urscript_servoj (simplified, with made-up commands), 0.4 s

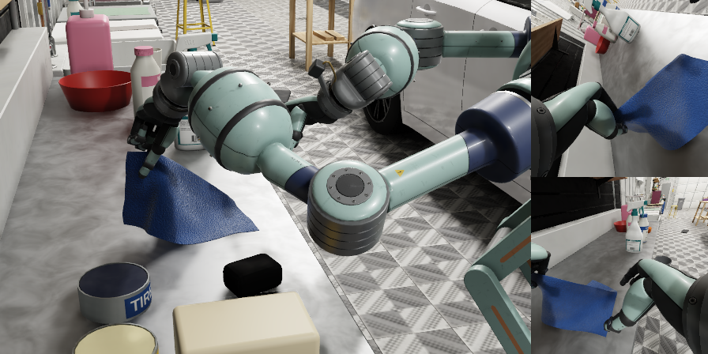R joints 90 -18 -90 83 -140 100 -31, 501 258 1029, 37 47 -80, 78 -63 0, 51, tips 15 2 125, 15 92 125, 6 43 74, -10 40 66. L joints 56 57 -33 91 63 -72 -28, 642 428 1029, 28 33 -90, -78 63 0, 0, tips 14 -34 125, 17 -49 125, 7 -46 62, -11 -44 56. Torso joints 390. Camera -75 1180 1419, 50 -78 -37, -85 -53 -1
right: servoj([1.5710, -0.3195, -1.5651, 1.4524, -2.4462, 1.7368, -0.5474])
right: rq_move(120)
right: set_thumb([0.015, 0.002, 0.125])
right: set_index([0.015, 0.092, 0.125])
right: set_middle([0.006, 0.043, 0.074])
right: set_ring([-0.010, 0.040, 0.066])
left: servoj([0.9713, 1.0023, -0.5760, 1.5871, 1.0956, -1.2518, -0.4969])
left: rq_move(255)
left: set_thumb([0.014, -0.034, 0.125])
left: set_index([0.017, -0.049, 0.125])
left: set_middle([0.007, -0.046, 0.062])
left: set_ring([-0.011, -0.044, 0.056])
set_torso([0.390])

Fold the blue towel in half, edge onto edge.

right: servoj([1.5716, -0.3186, -1.5646, 1.4564, -2.4452, 1.7392, -0.5455])
right: rq_move(119)
right: set_index([0.015, 0.093, 0.126])
right: set_middle([0.006, 0.043, 0.073])
left: servoj([0.9712, 1.0032, -0.5755, 1.5879, 1.0963, -1.2524, -0.4969])
left: set_thumb([0.016, -0.051, 0.119])
left: set_index([0.020, -0.034, 0.119])
left: set_ring([-0.010, -0.043, 0.055])
